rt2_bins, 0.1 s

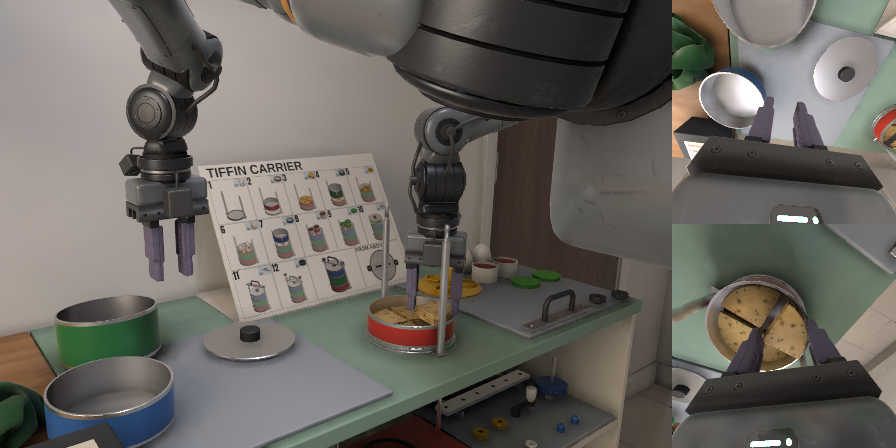R 497 -208 61, 0 0 -100, -80 -60 0, 60. L 600 200 170, 0 0 -100, 0 -100 0, 30. Base. Camera -148 489 414, 77 -59 -23, -60 -80 1

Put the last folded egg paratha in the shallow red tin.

0 128 128 128 128 128 128 51 128 128 128 128 128 128 174 128 128 128
